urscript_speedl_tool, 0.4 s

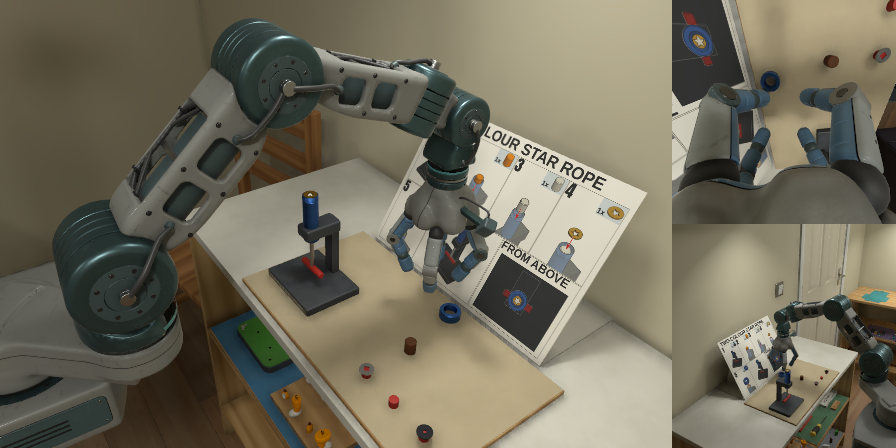R 158 554 705, -1 100 0, -96 -1 30, 61, tips 0 -38 157, 41 0 158, 0 42 158, -43 0 158. Camera 1440, 0 55 83, 100 0 0

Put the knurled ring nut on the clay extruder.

speedl(in_tool([0.004, -0.077, 0.088, -0.01, 0.00, -0.07]), a=5)
rq_move(167)
set_thumb([0.000, -0.002, 0.000])
set_index([0.001, 0.000, 0.000])
set_middle([0.000, 0.004, 0.000])
set_ring([-0.003, 0.000, 0.000])
